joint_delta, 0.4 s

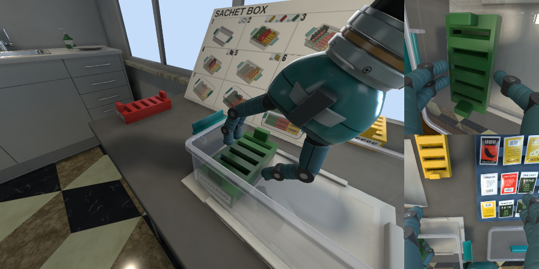R joints 95 78 -80 100 -77 87 -19, 460 -307 182, 0 0 -100, -49 -87 0, 126, tips 0 -75 146, 12 74 147, -12 74 147. L joints 100 17 -91 97 -98 96 -19, 378 -7 51, 22 38 -90, -45 -78 -43, 59, tips 0 38 145, 12 -37 146, -12 -38 146. Torso joints 485. Base. Head 15 35. Camera 193 23 208, 79 21 -58, 26 -97 0

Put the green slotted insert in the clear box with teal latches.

R500499500500500500501500t500500500i500500500m500500500 L515513527515522506501502t500501500i500499500m500499500 E500499
